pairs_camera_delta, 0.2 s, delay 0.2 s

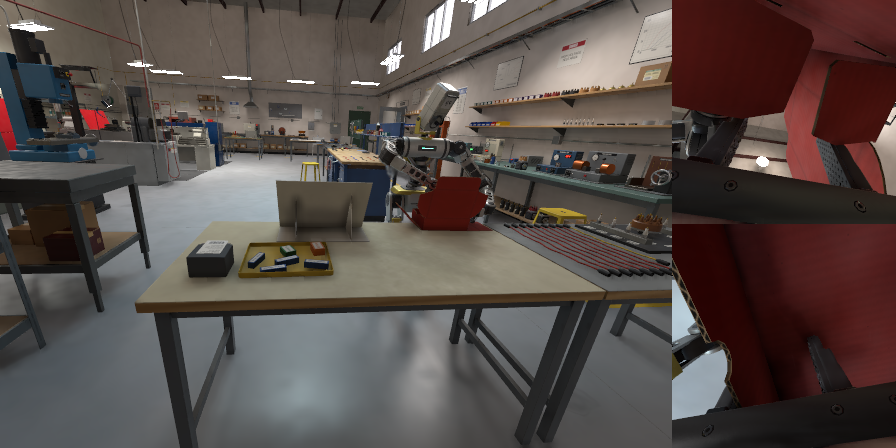R 520 -24 1604, -4 95 30, 10 30 -95, 49. L 671 -72 1526, -95 9 -31, 32 41 -85, 72. Base. Camera 485, 5 -95 -32

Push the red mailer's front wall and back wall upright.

R: position x=-2 y=+8 z=+2 rotation rx=+1.5 ry=+0.0 rz=+0.2 | L: position x=+0 y=+9 z=+16 rotation rx=-5.4 ry=+3.1 rz=+0.7 grip=+1 | base forward=+0 left=+0 turn_left=+0.0
